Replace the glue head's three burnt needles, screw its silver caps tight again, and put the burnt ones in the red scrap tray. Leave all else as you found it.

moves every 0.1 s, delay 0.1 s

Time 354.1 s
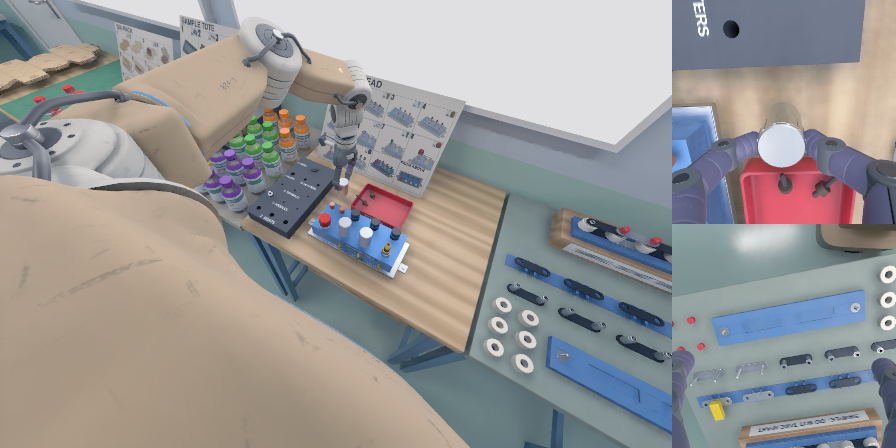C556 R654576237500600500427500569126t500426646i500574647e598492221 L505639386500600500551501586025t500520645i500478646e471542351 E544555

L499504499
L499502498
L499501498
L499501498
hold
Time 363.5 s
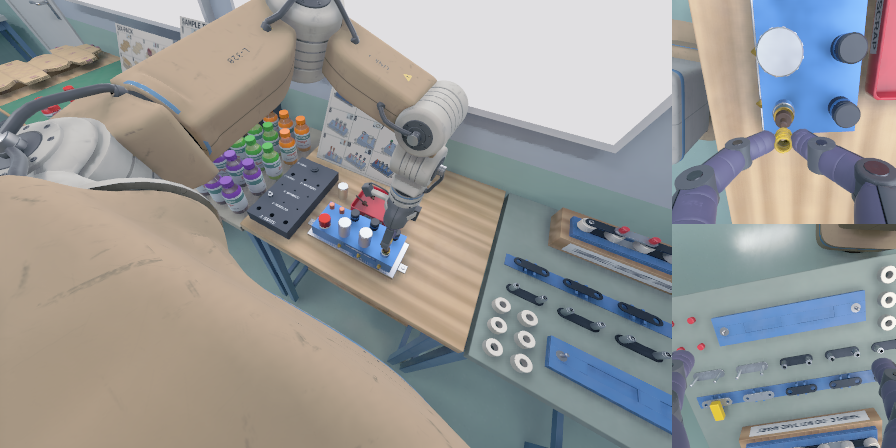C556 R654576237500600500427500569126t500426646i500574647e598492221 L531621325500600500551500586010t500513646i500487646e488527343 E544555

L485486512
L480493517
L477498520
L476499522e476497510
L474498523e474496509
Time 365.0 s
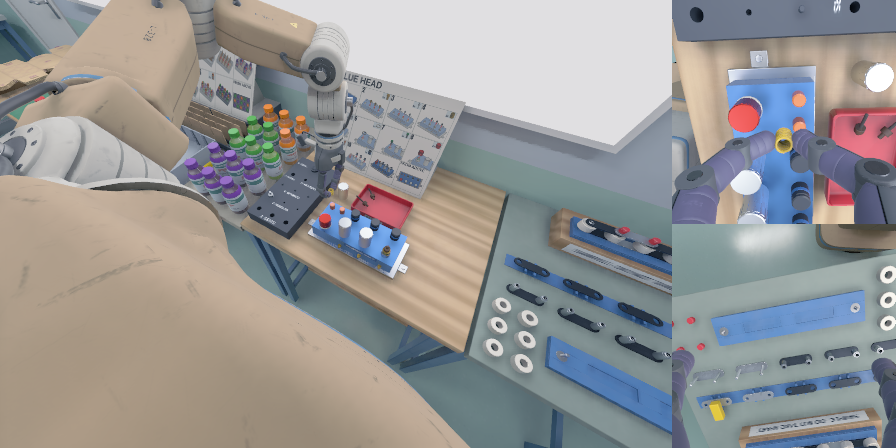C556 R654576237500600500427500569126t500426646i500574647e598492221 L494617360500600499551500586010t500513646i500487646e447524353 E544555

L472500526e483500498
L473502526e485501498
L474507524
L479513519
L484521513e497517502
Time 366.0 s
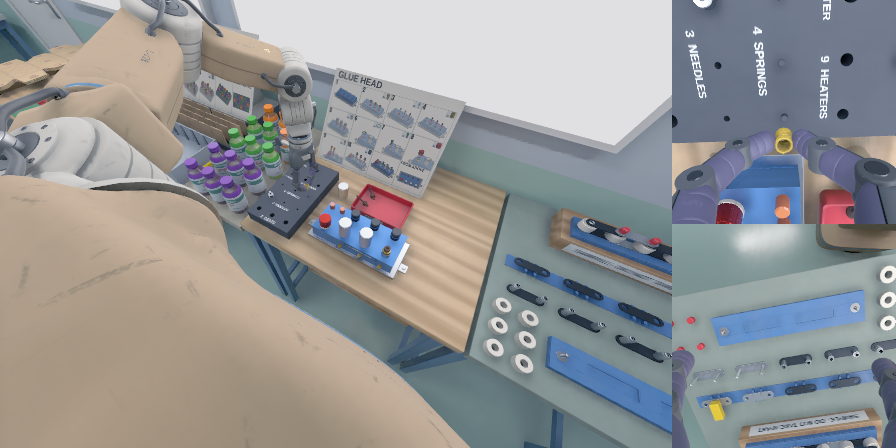C556 R654576237500600500427500569126t500426646i500574647e598492221 L477632376500600499551501586010t500513646i500487646e437532352 E544555

L501516498i500505499
L500509498i500505499
Li500505498
hold
hold
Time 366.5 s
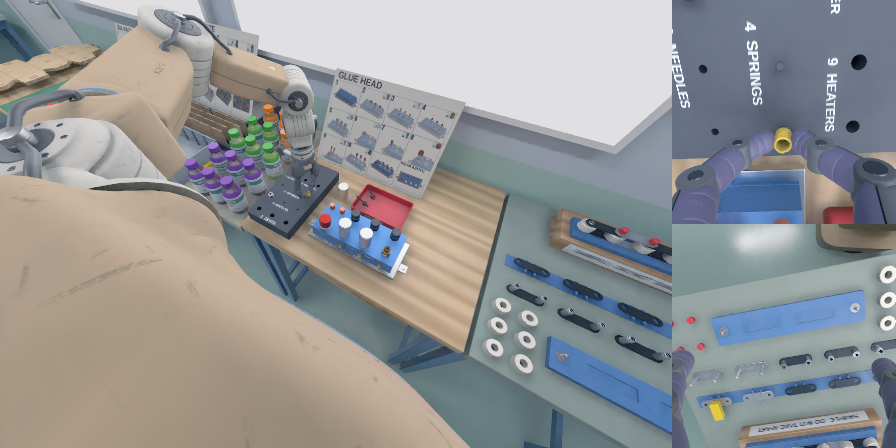C556 R654576237500600500427500569126t500426646i500574647e598492221 L477638376500600500551500586010t500513646i500486647e438538353 E544555

hold
L500499498
L501498498
L501498498
L501498498
hold
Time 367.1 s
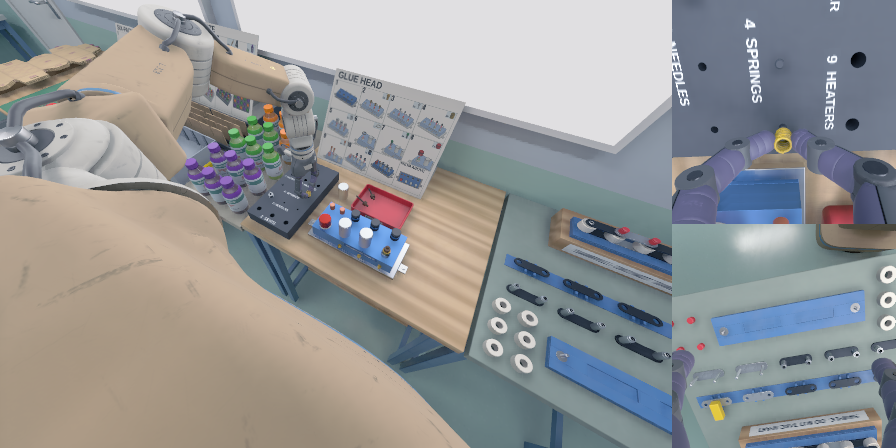C556 R654576237500600500427500569126t500426646i500574647e598492221 L477638376500600500551500586010t500513646i500486647e439538353 E544555

hold
L499498499
L498499499
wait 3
L499498499
hold
L499499499
L499500499
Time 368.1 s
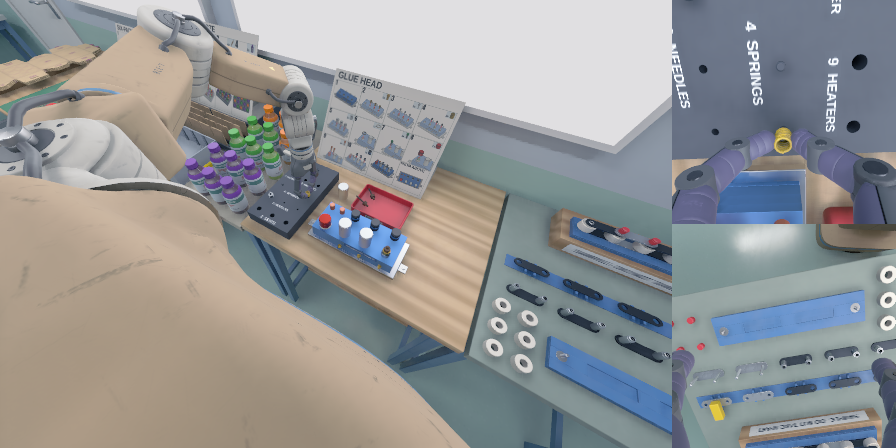C556 R654576237500600500427500569126t500426646i500574647e598492221 L477638376500600500551500586010t500513646i500486647e438538353 E544555

L499501499
L499502499
L499502499
L500502498
hold
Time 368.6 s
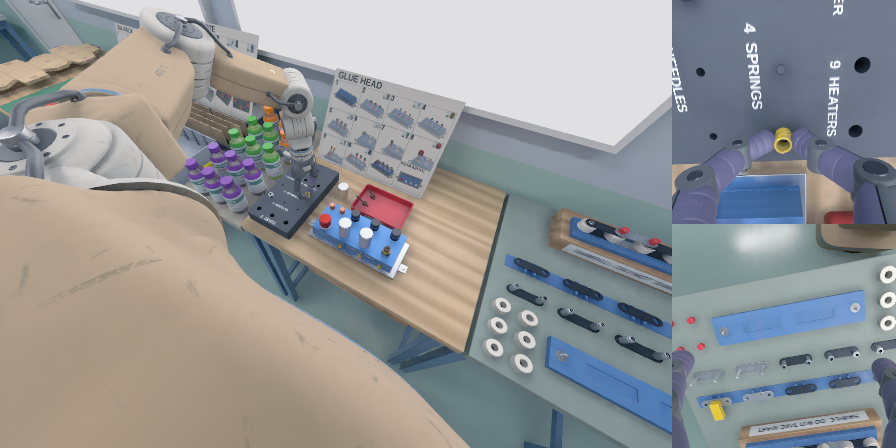C556 R654576237500600500427500569126t500426646i500574647e598492221 L476640376500600500551500586010t500513646i500486647e438538353 E544555

L500499498
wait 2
Lt500498499i500502499
Lt500501500i500501500
Lt500502500i500498500
Lt500504500i500496500
Lt500509500i500491500
Lt500507500i500494500
hold
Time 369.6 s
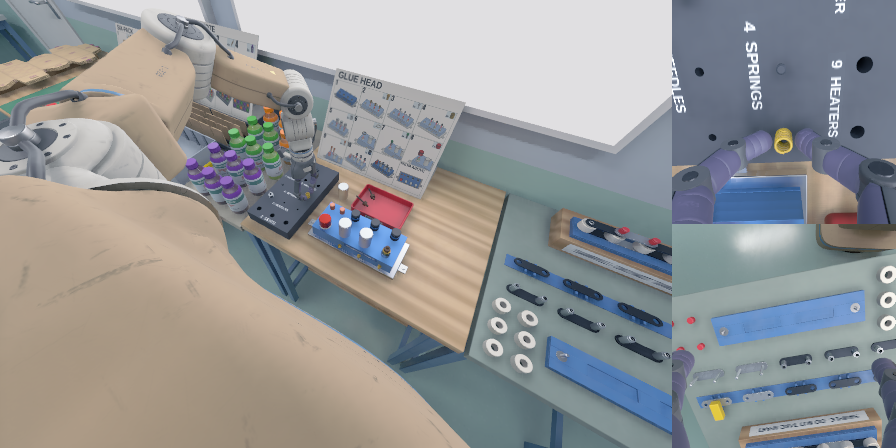C556 R654576237500600500427500569126t500426646i500574647e598492221 L476640376500600500551500586020t500518646i500482647e439539353 E544555

hold
L500497499
hold
L500496499
L500494499
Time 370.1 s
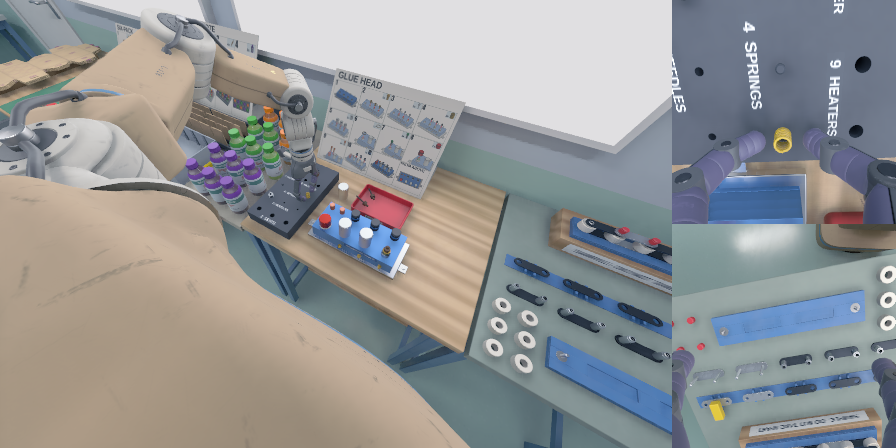C556 R654576237500600500427500569126t500426646i500574647e598492221 L476640376500600500551500586027t500522646i500479647e439539353 E544555

L499491498
L499487498
L499488498
hold
L500497499
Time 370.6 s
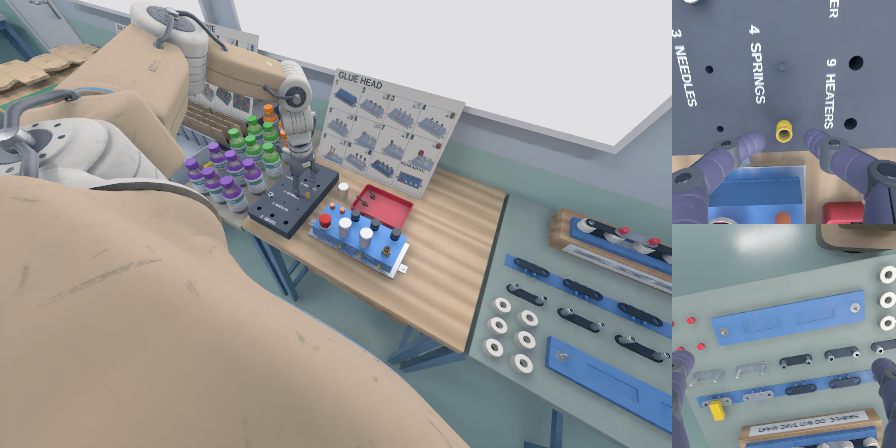C556 R654576237500600500427500569126t500426646i500574647e598492221 L476636376500600500551500586027t500522646i500479647e437537352 E544555

hold
hold
L499491498
L499484498
L500478498
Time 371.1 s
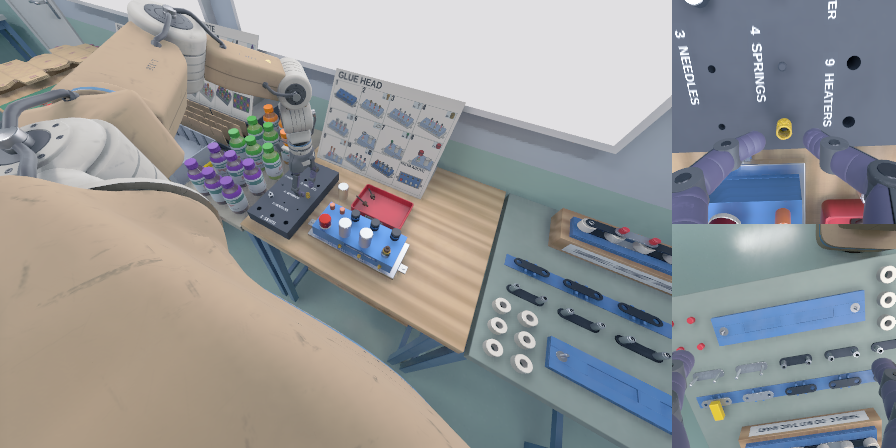C556 R654576237500600500427500569126t500426646i500574647e598492221 L476634376500600500551500586027t500522646i500479647e437536352 E544555

L501476498
L502475497
L505474495
L510475489
L515478484
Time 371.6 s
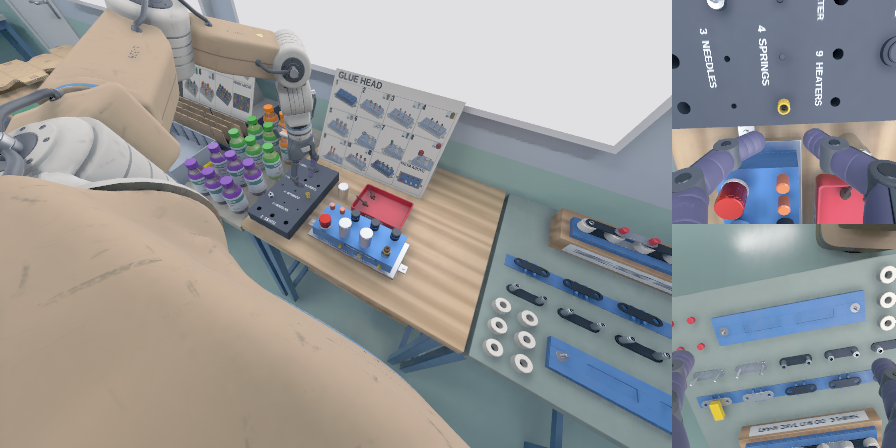C556 R654576237500600500427500569126t500426646i500574647e598492221 L478622375500600500551500586027t500522646i500479647e434531352 E544555

L519485479
L522491476
L524496474e521495503
L526498473e523495503
L527499472e526495502
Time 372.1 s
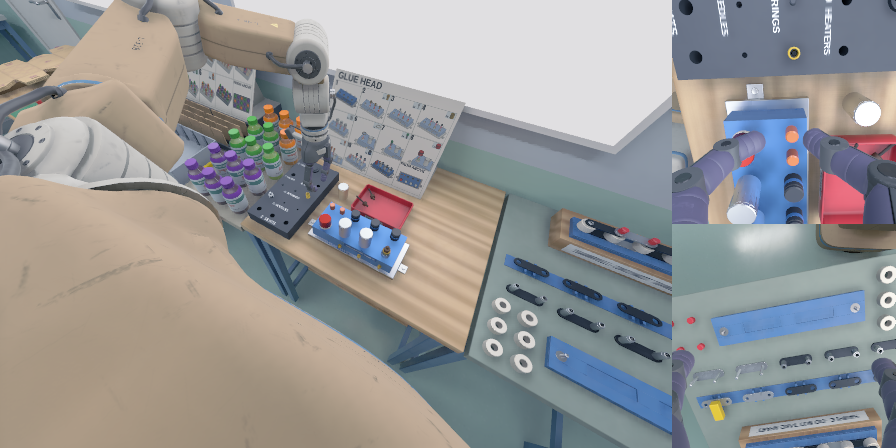C556 R654577237500600500427500569126t500426646i500574647e598493221 L489618364500600500551500586027t500522646i500479647e440529352 E544555

L528500471e529493501
L529499471e531493500
L527497472e530496499
L528497471e531498498
L528497471
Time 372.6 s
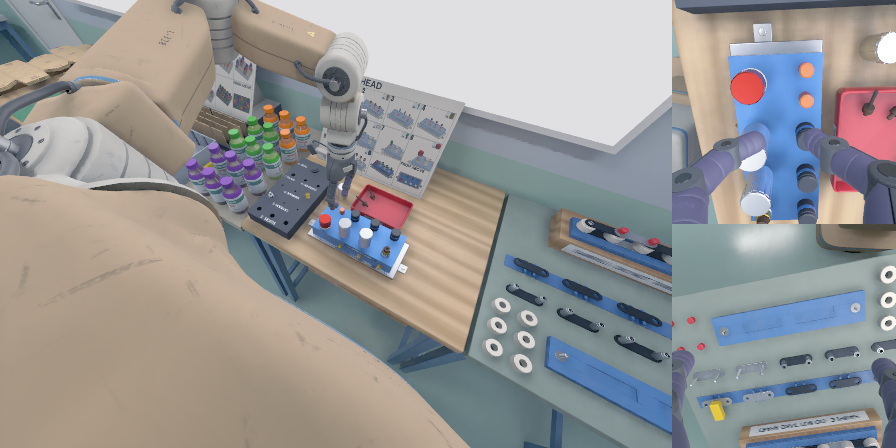C556 R654577237500600500427500569126t500426646i500574647e598492221 L503617351500600500551500586027t500522646i500479647e454525353 E544555

L528498471
L527499471
L527499471
L527499472
L527499474
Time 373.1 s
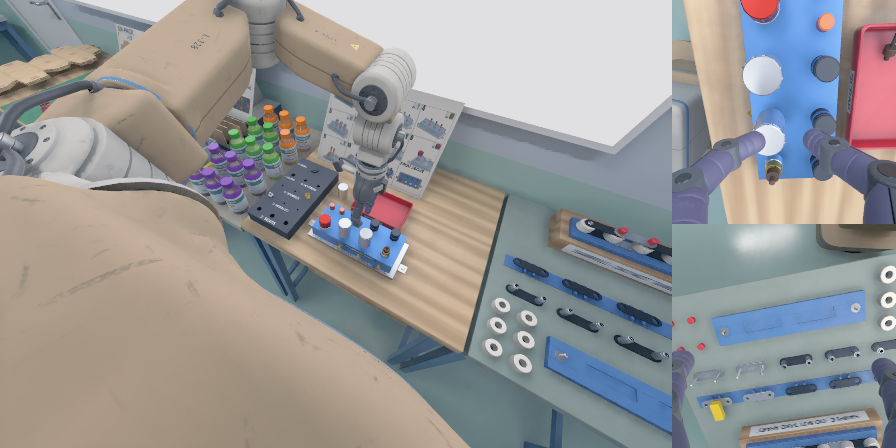C556 R654577237500600500427500569126t500426646i500574647e598492221 L519618335500600500551500586027t500522646i500479647e473526349 E544555

L525500477
L523502478
L520505479e526503487
L514512484
L509519490
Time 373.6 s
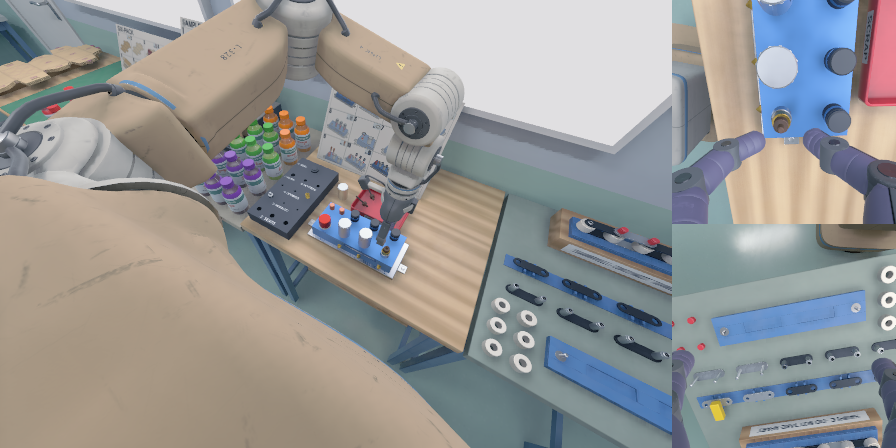C556 R654577237500600500427500569126t500426646i500574647e598492221 L530619326499600500551500586027t500522646i500479647e485527345 E544555

L503522496
L499522499
L497520499
L498516499
L498509499
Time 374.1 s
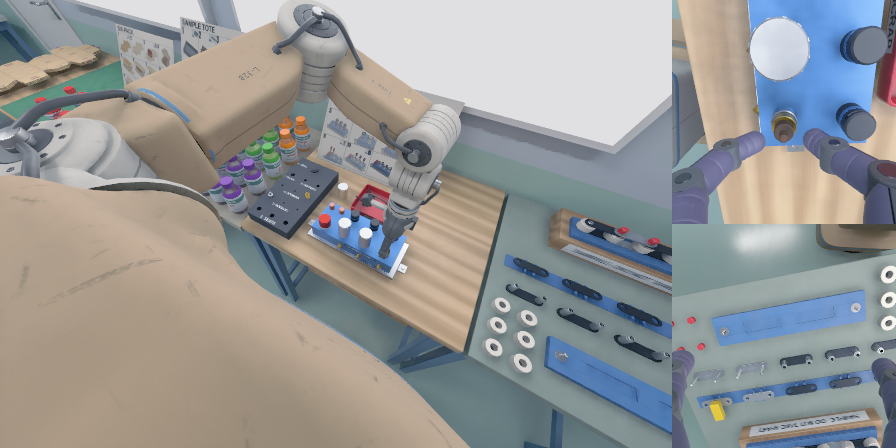C556 R654577237500600500427500569126t500426646i500574647e598492221 L532631324499600500551501586027t500522646i500479647e489534343 E544555

hold
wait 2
L499499500
Lt500494500i500505500
hold
L498499500t500494500i500505500
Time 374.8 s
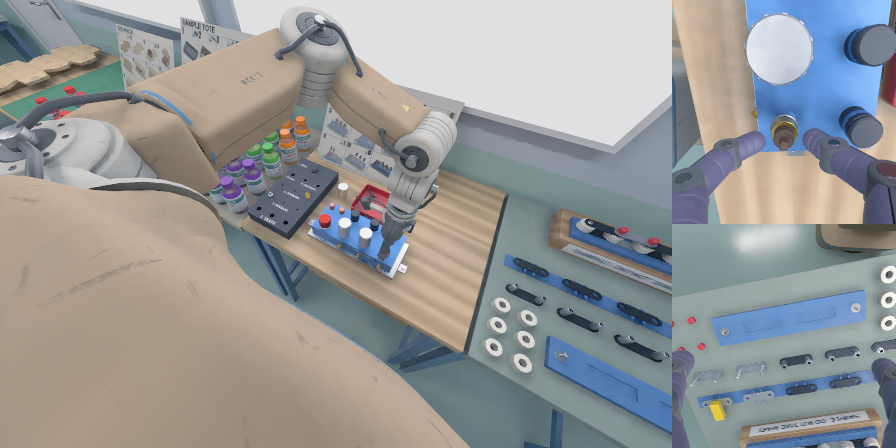C556 R654577237500600500427500569126t500426646i500574647e598492221 L532632324500600500551500586025t500521646i500479647e489536343 E544555

Lt500494500i500506500
Lt500495500i500506500
Lt500499500i500501500
Lt500495498i500507497
Lt500491496i500513494
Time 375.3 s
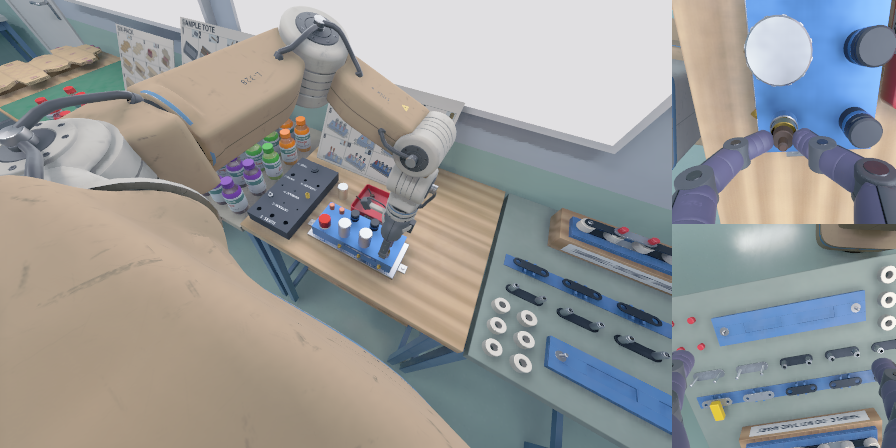C556 R654577237500600500427500569126t500426646i500574647e598492221 L532632324500600500551500586013t500515647i500485647e489536343 E544555

Lt500488494i500517492
Lt500489495i500516493
Lt500488495i500516493
hold
Lt500492497i500512496
Lt500495498i500508497
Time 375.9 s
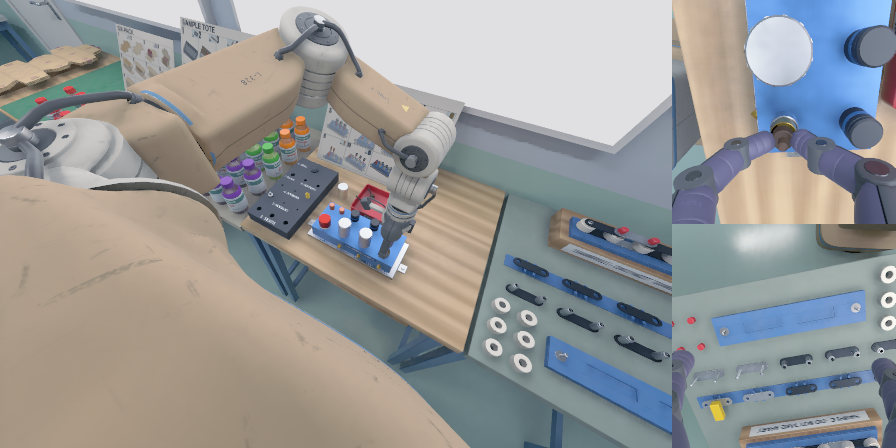C556 R654577237500600500427500569126t500426646i500574647e598492221 L532632324500600500551500586010t500513646i500486646e489536343 E544555

hold
Li500508497
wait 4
L498499501
hold
L498499500
hold
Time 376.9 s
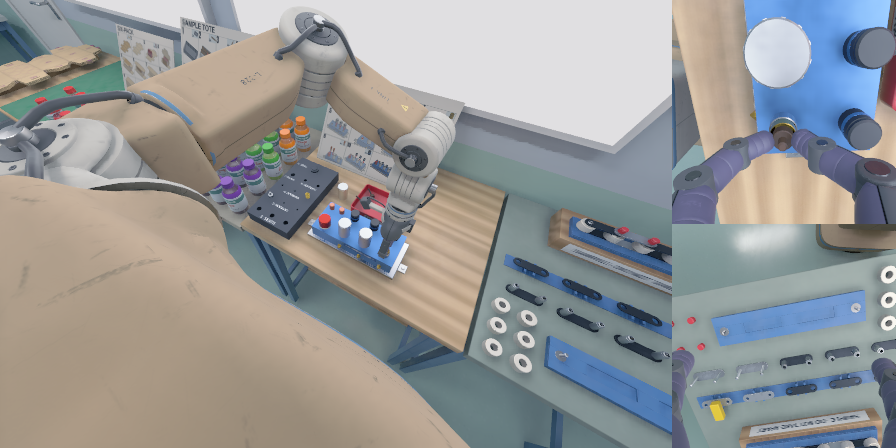C556 R654577237500600500427500569126t500426646i500574647e598492221 L532632324500600500551500586011t500513646i500485647e489536343 E544555

hold
L498497499
L498496499
L498494500
L498493500
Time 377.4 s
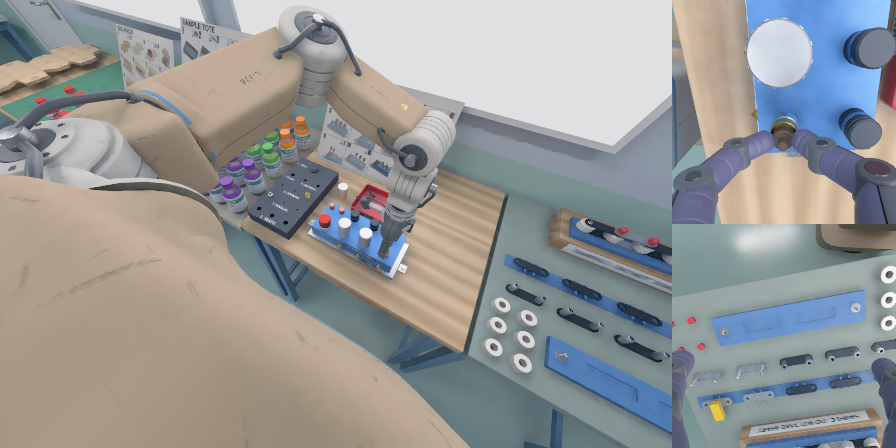C556 R654577237500600500427500569126t500426646i500574647e598492221 L531632324500600500551500586011t500514646i500485647e489536343 E544555

L499491500
L499490500
L499489500
L499488500
L499487500
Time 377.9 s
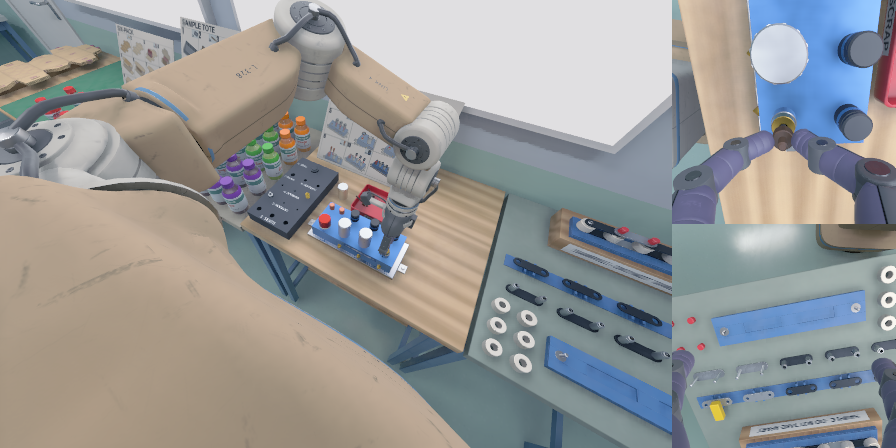C556 R654577237500600500427500569126t500426646i500574647e598492221 L531628324500600500551500586011t500514646i500485647e488533343 E544555

L498486499
L498485499
L500484500
L501485505
L502487511
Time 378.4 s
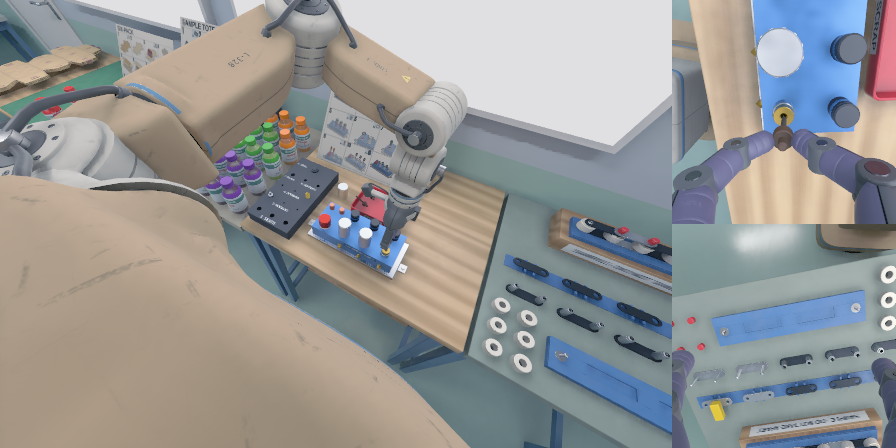C556 R654577237500600500427500569126t500426646i500574647e598492221 L532621325500600500551500586011t500514646i500485647e487529344 E544555

L504492517
L507496521
L509499524
L510499526
L509498527t500494498i500509497
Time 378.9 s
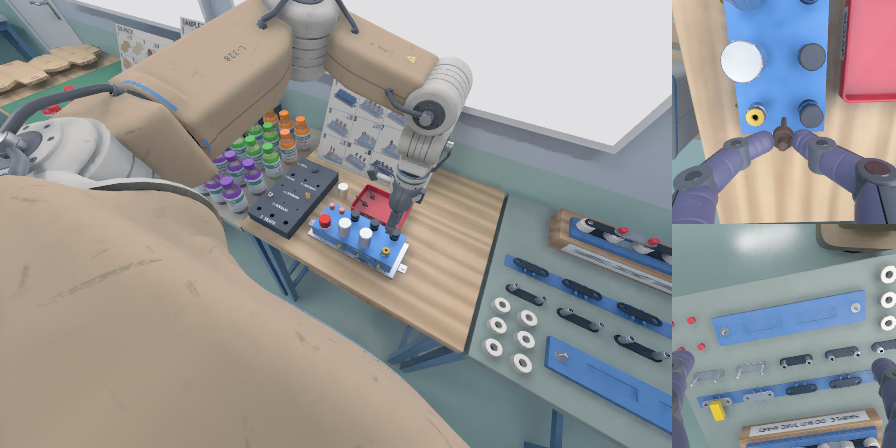C556 R654577237500600500427500569126t500426646i500574647e598492221 L535618334500600500551501586011t500513646i500485647e487527343 E544555

L509498529t500495498
L510498530
L510499529t500494498
L510500529t500493497i500511496
L509503529t500492497i500512495
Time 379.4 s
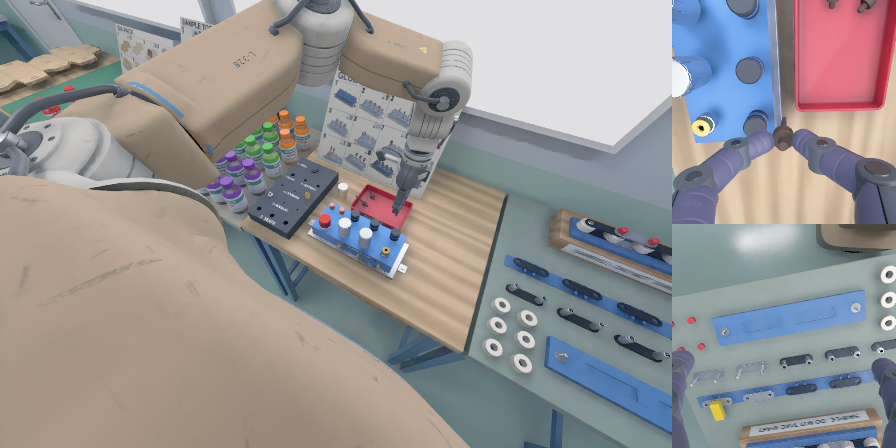C556 R654577237500600500427500569126t500426646i500574647e598492221 L540618349499600499551501586011t500514646i500486647e491528341 E544555

L508509527t500491496i500514494
L508515523t500490496i500515494
L505521515t500488495i500517493
L502524507
L499525503t500489496
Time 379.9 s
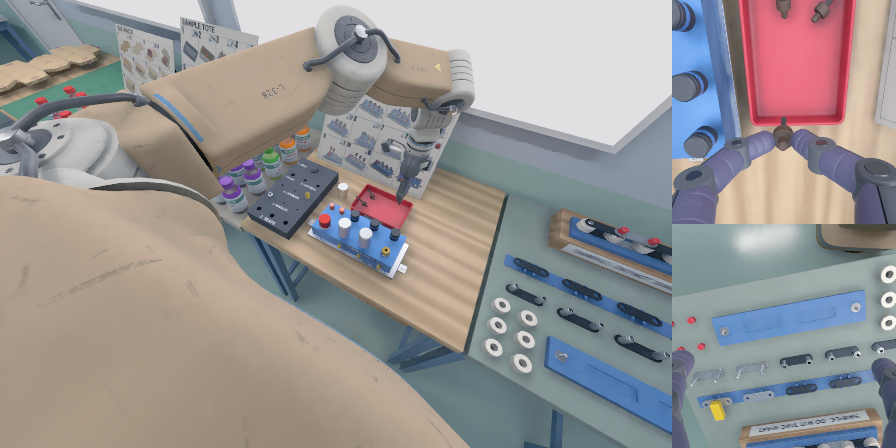C556 R654577237500600500427500569126t500426646i500574647e598492221 L545624361499600499551501586010t500513646i500486646e501535334 E544555

L498524501t500490496i500515494
L498522500t500491497i500513495
L497520499t500495498i500508497
L498517499
L497515499
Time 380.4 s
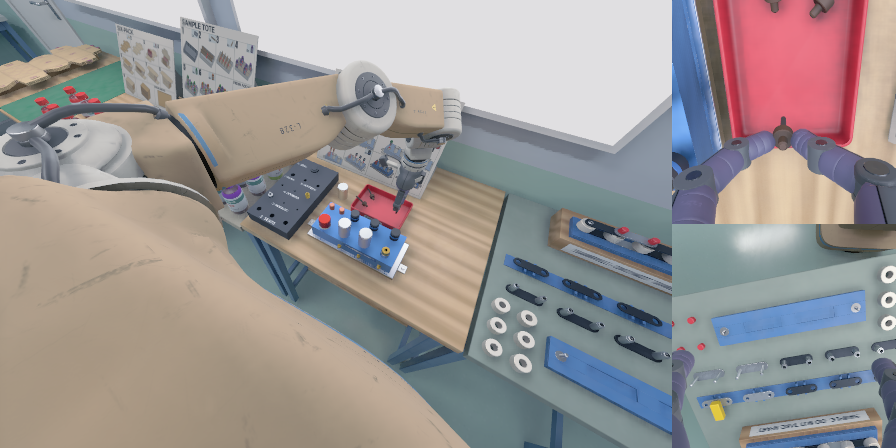C556 R654577237500600500427500569126t500426646i500574647e598492221 L546637363500600499551501586011t500513646i500486646e505546329 E544555

L498508498
hold
L497499498
hold
hold
L496500498
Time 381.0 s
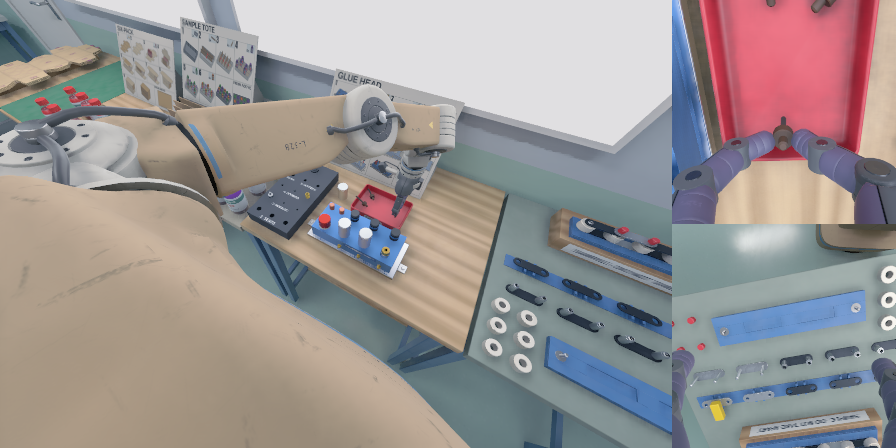C556 R654577237500600500427500569126t500426646i500574647e598492221 L546641363500600500551500586011t500514646i500486646e506551326 E544555

L496501498
L496501498
L495501499t500494498
L493501500t500493497i500510496
L492501501t500492497i500512496
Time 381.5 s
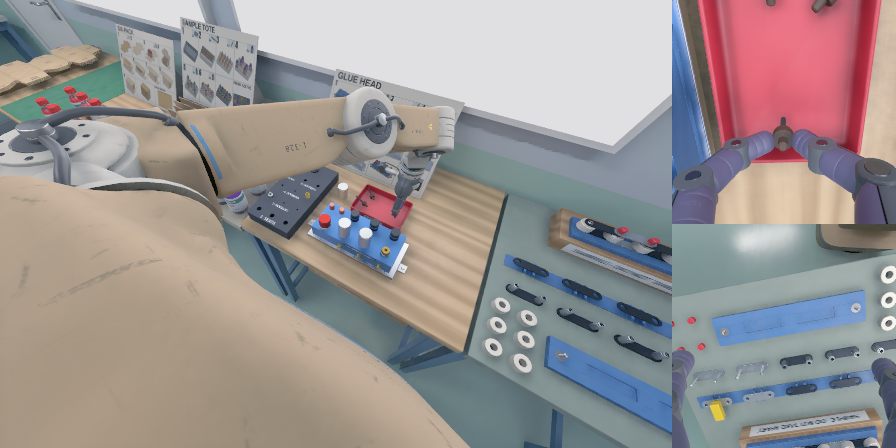C556 R654577237500600500427500569126t500426646i500574647e598492221 L546642363500600500551500586011t500513646i500486646e506552327 E544555

L491501502t500491496i500513495
L490501502t500490496i500515494
L490502502t500489496i500516494
L491502501
L491503501
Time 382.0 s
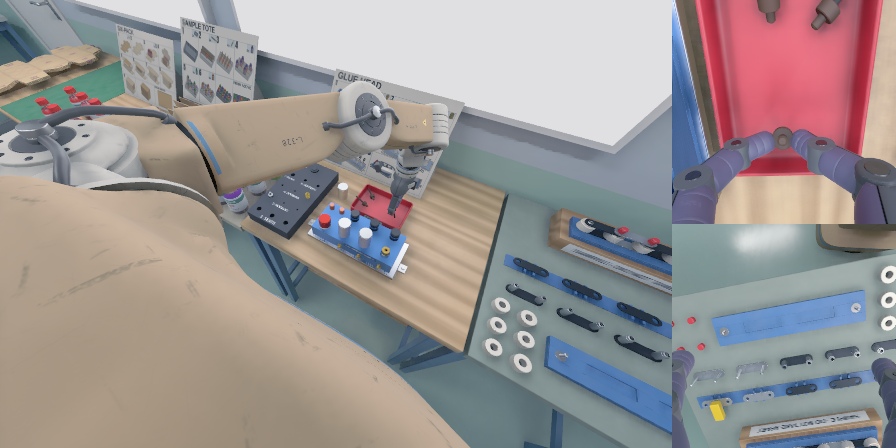C556 R654577237500600500427500569126t500426646i500574647e598492221 L543643365500600500551500586010t500513646i500486646e504551329 E544555

L491503500
hold
L495500499
Lt500491496i500515494
Lt500494498i500510497
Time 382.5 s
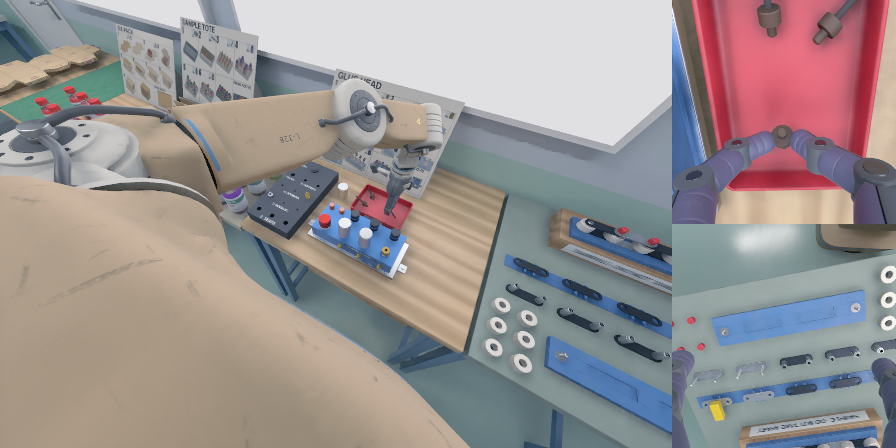C556 R654577237500600500427500569126t500426646i500574647e598492221 L541644366500600500551500586009t500512646i500487646e502551330 E544555

Lt500496499i500507498
hold
L496498497t500495498
L495498497
L495498497
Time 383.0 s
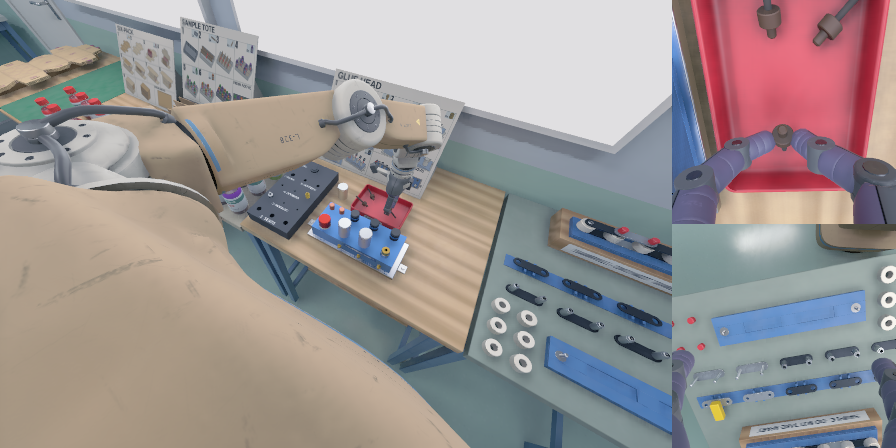C556 R654577237500600500427500569126t500426646i500574647e598492221 L541645366500600500551500586010t500513646i500486647e502551330 E544555

hold
hold
L495500500
L494502502
L493504502
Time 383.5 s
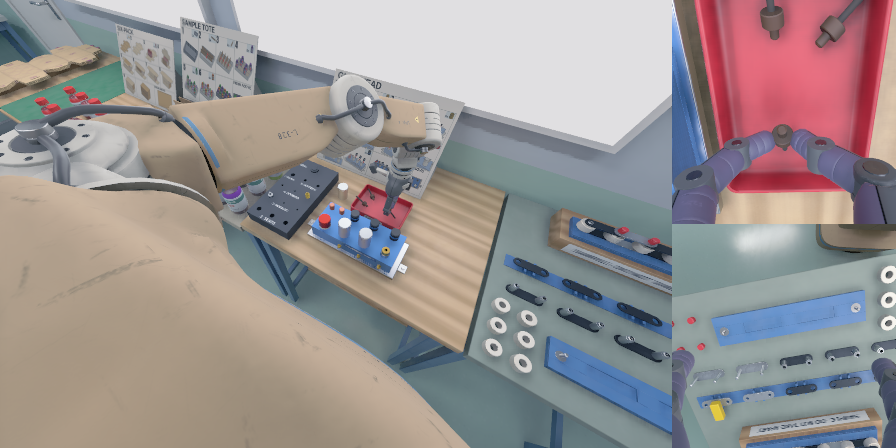C556 R654577237500600500427500569126t500426646i500574647e598492221 L540645366500600500551500586010t500513646i500486647e501551331 E544555

L494504502
L494504501
L495504500
L495504500
L496503499t500495498i500509497
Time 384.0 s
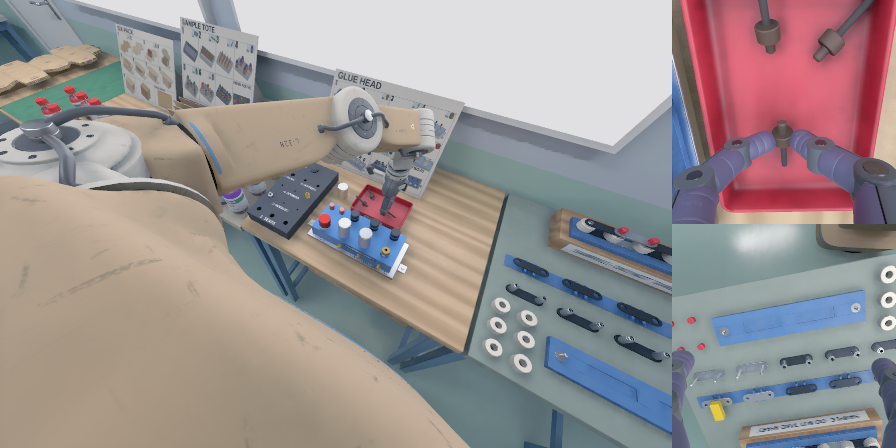C556 R654577237500600500427500569126t500426646i500574647e598492221 L539648368500600500551500586010t500513646i500486647e501554330 E544555

Lt500494498
L496499498
Li500509496
Li500510496
Lt500493497
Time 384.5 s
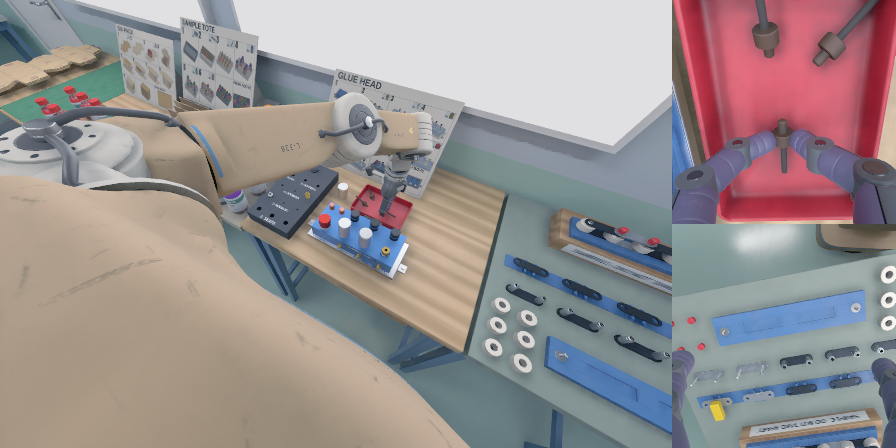C556 R654577237500600500427500569126t500426646i500574647e598492221 L538649368500600500551500586009t500512646i500487646e501555330 E544555

hold
Lt500494498i500509497
Lt500498499i500504499
Lt500501500i500499500
L497498498t500503500i500497500
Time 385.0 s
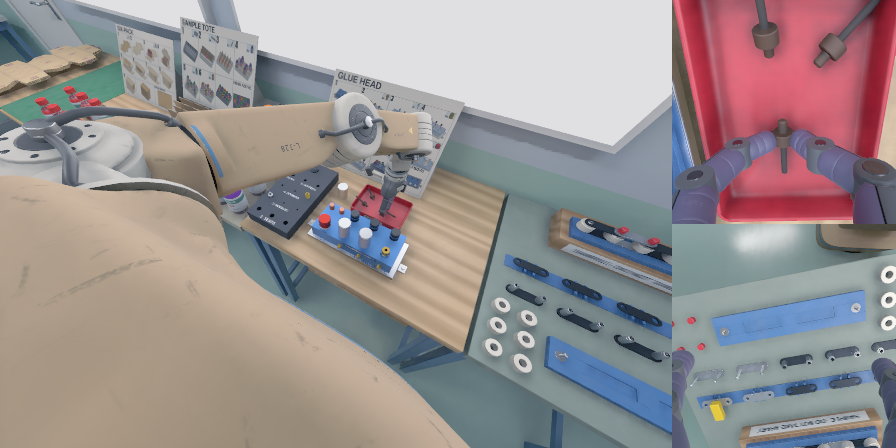C556 R654577237500600500427500569126t500426646i500574647e598492221 L538649368500600500551500586010t500513646i500487647e501555330 E544555

Lt500505500i500495500
Lt500507500i500494500
Lt500505500i500497500
Lt500502500
hold
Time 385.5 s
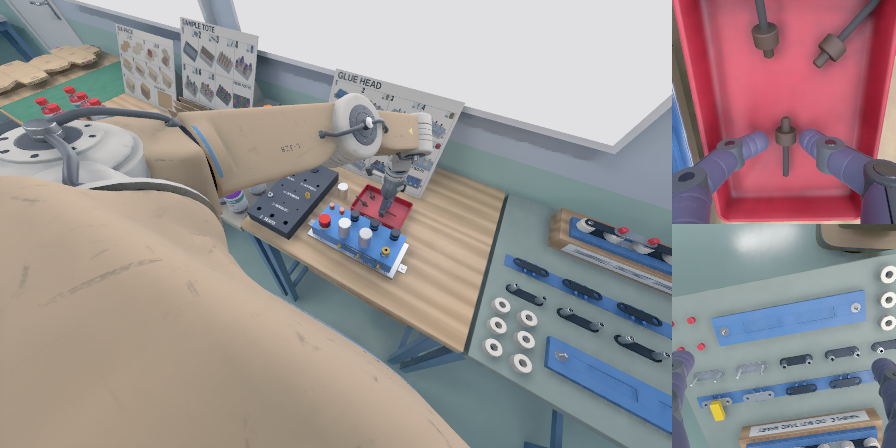C556 R654577237500600500427500569126t500426646i500574647e598492221 L538649368500600500551500586023t500520646i500481647e501556330 E544555

hold
L497497498
L497495498
L497493498
L496491498
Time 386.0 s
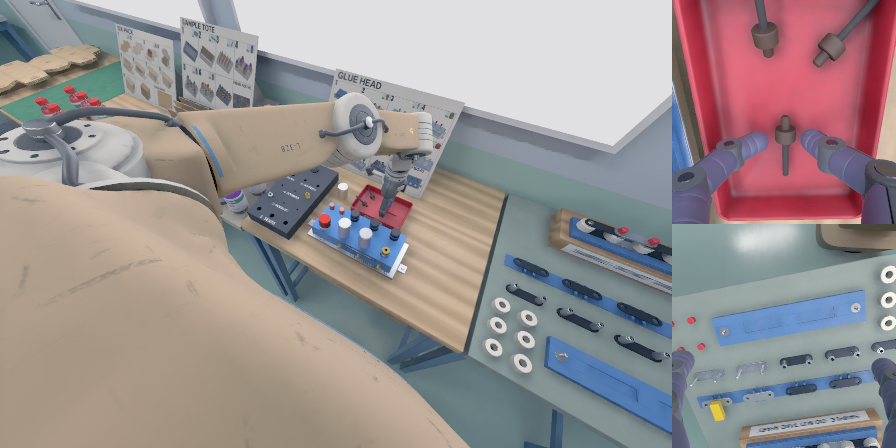C556 R654577237500600500427500569126t500426646i500574647e598492221 L539649368500600500551500586023t500520646i500481647e501555330 E544555

L496489497
L497490498
hold
L496497498
hold
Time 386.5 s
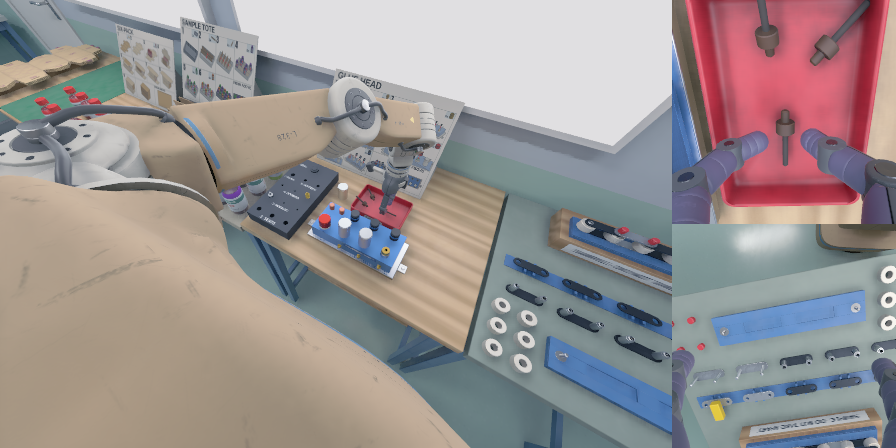C556 R654577237500600500427500569126t500426646i500574647e598492221 L538645368500600500551500586023t500520646i500481647e500552332 E544555

hold
hold
L495493498
L492488500
L486488503
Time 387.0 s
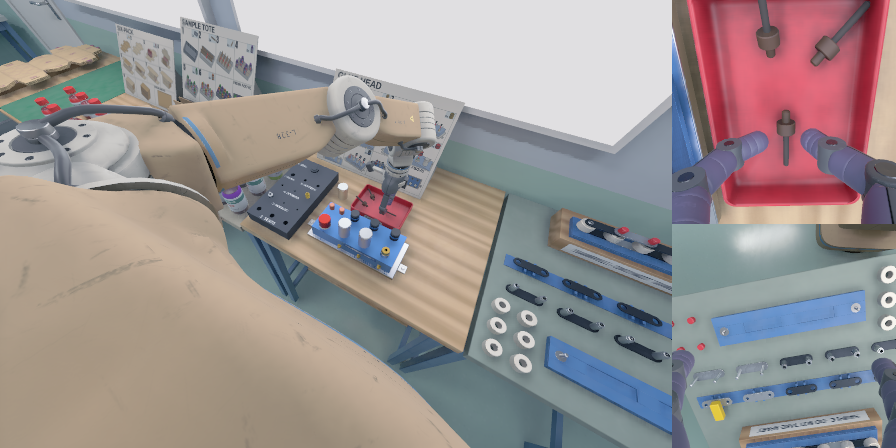C556 R654577237500600500427500569126t500426646i500574647e598492221 L538645368500600500551500586023t500520646i500481647e500551333 E544555

L479494506
L475497508
L474498509
L474498509
L476499509
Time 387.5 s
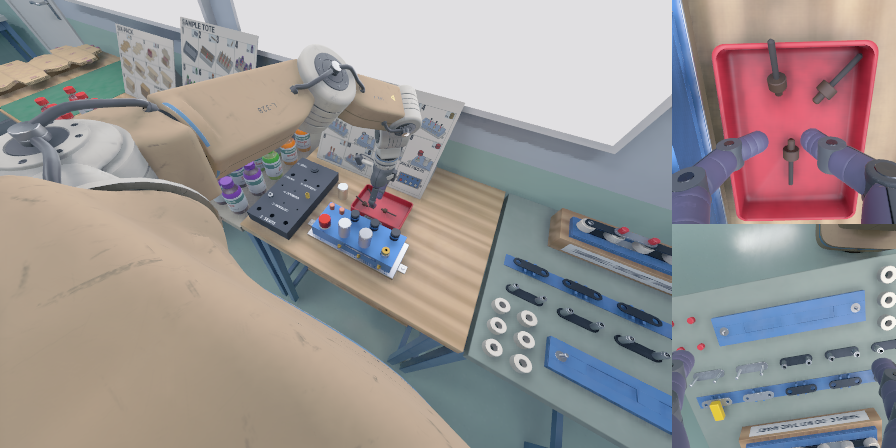C556 R654577237500600500427500569126t500426646i500574647e598492221 L529642372500600500551500586023t500520646i500481647e490545342 E544555

L481502506
L487505503
L493504500
hold
hold
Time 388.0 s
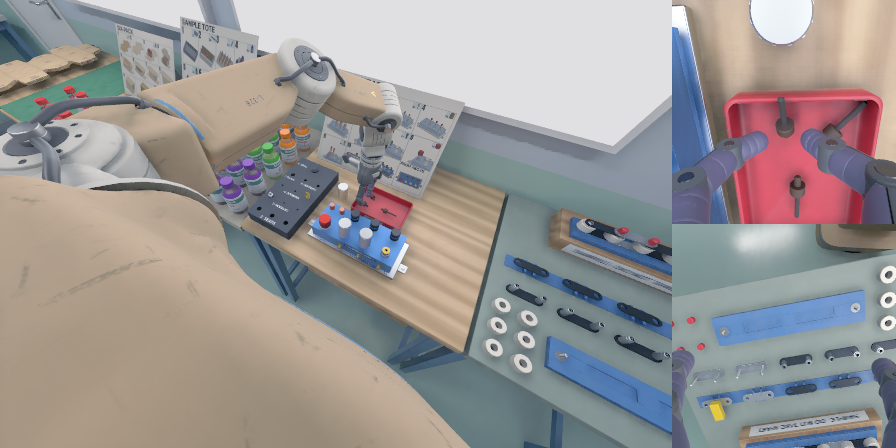C556 R654577237500600500427500569126t500426646i500574647e598492221 L522644375500600500551500586023t500520646i500481647e484545345 E544555

L498498498
hold
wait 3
L499499498
L500499499
hold
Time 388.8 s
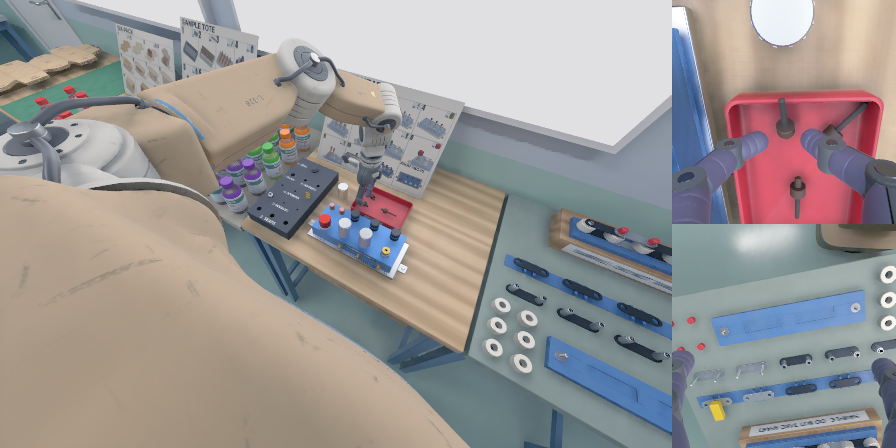C556 R654577237500600500427500569126t500426646i500574647e598492221 L522644375500600500551500586023t500520646i500481647e484545345 E544555

hold
L499498498
hold
L499499498
L499502498
L499504499
L499505499
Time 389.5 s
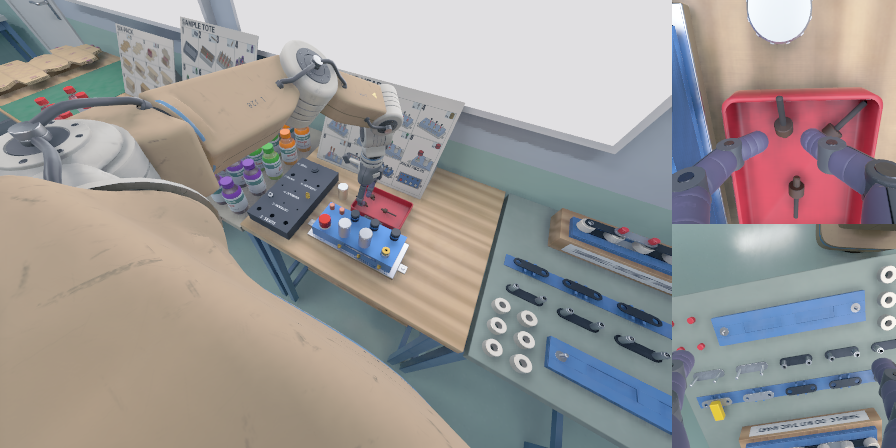C556 R654577237500600500427500569126t500426646i500574647e598492221 L522644375500600500551500586023t500520646i500481647e485546345 E544555

L498506499
L498506498
L499505498
L499504498
L499502498
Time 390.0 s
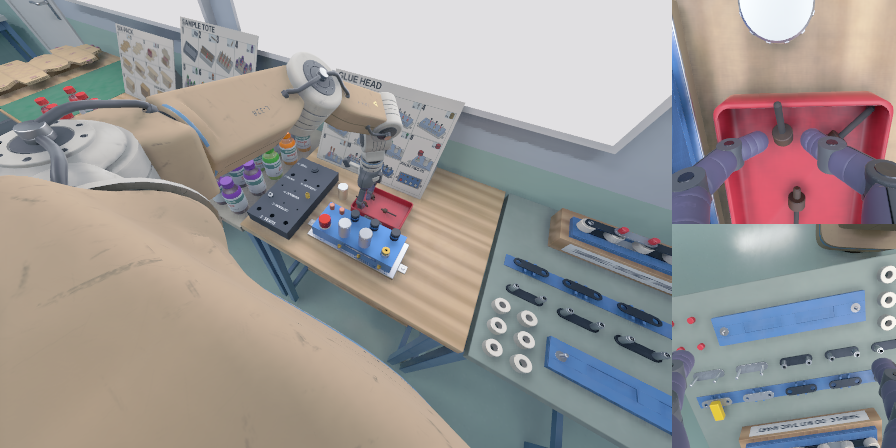C556 R654577237500600500427500569126t500426646i500574647e598492221 L523648375500600500551500586023t500520646i500481647e487550343 E544555

hold
hold
hold
Lt500495500i500505500
hold
Lt500495500i500505500
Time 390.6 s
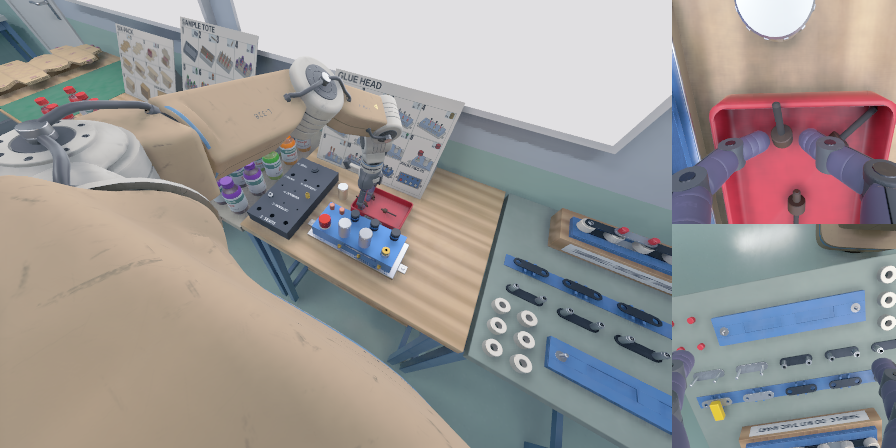C556 R654577237500600500427500569126t500426646i500574647e598492221 L523649375500600500551500586018t500518646i500483647e487550343 E544555

Lt500495500i500505500
Lt500495500i500505500
Lt500498499i500504498
Lt500494497i500510495
Lt500490495i500516492
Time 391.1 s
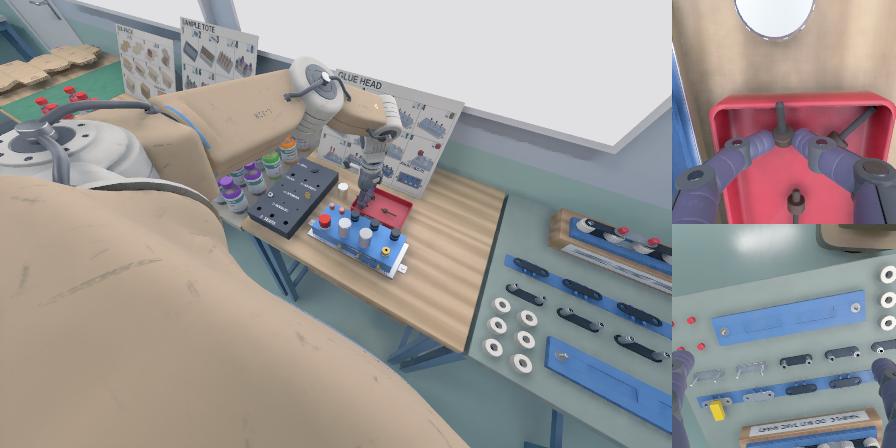C556 R654577237500600500427500569126t500426646i500574647e598492221 L523649375500600500551500586011t500514646i500486647e487550343 E544555

Lt500489495
Li500515494
hold
hold
hold
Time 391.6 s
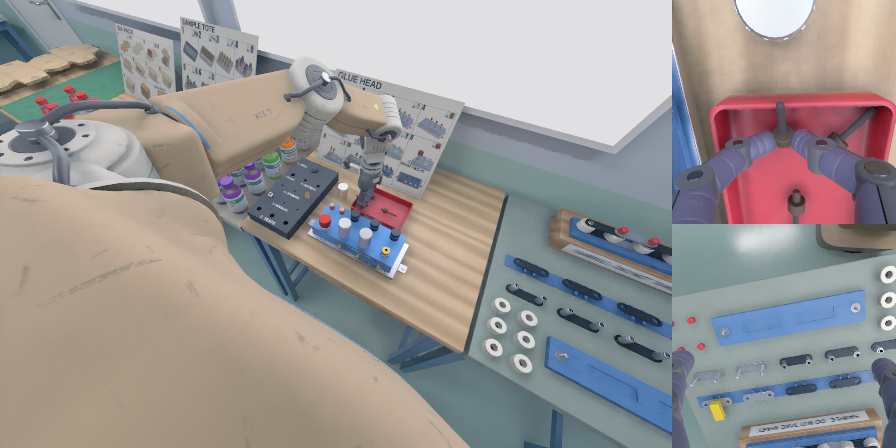C556 R654577237500600500427500569126t500426646i500574647e598492221 L523649375500600500551500586009t500513646i500487646e487550343 E544555

hold
hold
hold
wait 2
L499497497
L502496496
